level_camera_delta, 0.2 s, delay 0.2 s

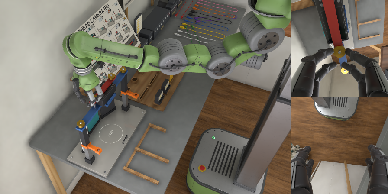R 624 1063 1324, 0 100 0, -96 0 26, 126, tips 18 -74 147, 18 74 147, -18 74 147, -18 -74 147. L -205 808 732, 0 100 0, 78 0 -63, 24, tips 18 19 148, 18 -20 148, -18 -14 146, -18 13 146. Base. Camera 1133, 0 73 68, 100 0 0

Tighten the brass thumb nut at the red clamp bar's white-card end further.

R500500500m500500500r500500500 L498501501499511500483t500476488i500534481m500524486r500476486 B500500500
